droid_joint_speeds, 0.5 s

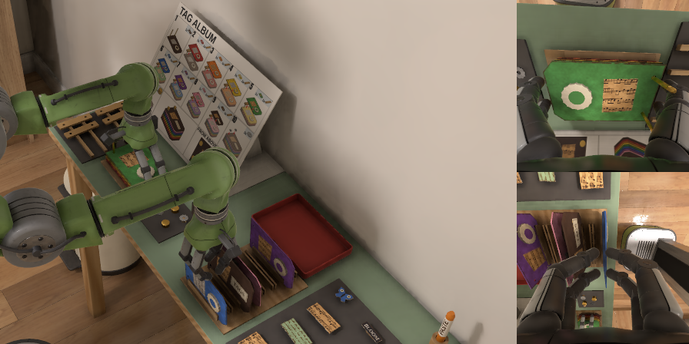R joints 8 -30 78 53 137 125 -56, 449 -247 124, 0 0 -100, -100 -7 0, 8, tips 18 -12 146, 18 12 146, -18 12 146, -18 -12 146. L joints -6 6 14 76 41 -121 -38, 490 159 25, -2 2 -100, -8 100 2, 126, tips 18 88 137, 18 -88 138, -18 -88 137, -18 88 137. Torso joints 789. Base. Camera -11 -1001 1239, 43 58 -70, 84 -53 8

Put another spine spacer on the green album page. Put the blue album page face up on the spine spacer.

[0.00, 0.00, 0.00, 0.00, 0.00, 0.00, 0.00, 0.94, 0.000, 0.000, 0.000, 0.000, 0.000, 0.000, 0.000, 0.000, 0.000, 0.000, 0.000, 0.000, 0.06, -0.13, 0.29, 0.15, 0.32, -0.50, 0.26, 0.00, 0.000, -0.016, 0.012, 0.000, 0.018, 0.012, 0.000, 0.014, 0.012, 0.000, -0.015, 0.012, 0.000, 0.000, 0.000, 0.000]
